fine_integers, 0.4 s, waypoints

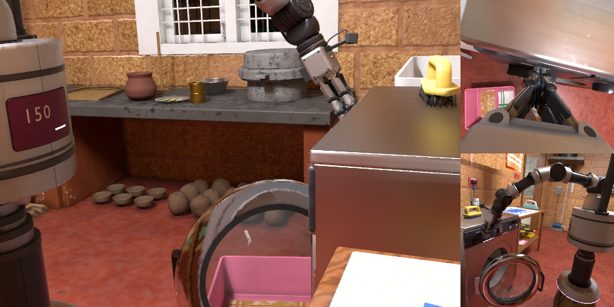R 617 440 805, 50 0 -87, 0 -100 0, 0. Camera 826 -724 1038, -38 89 -26, 92 38 -5
61712,44015,80525,30343,90,8048,0

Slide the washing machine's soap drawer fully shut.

57259,44322,80525,30348,84,8163,0
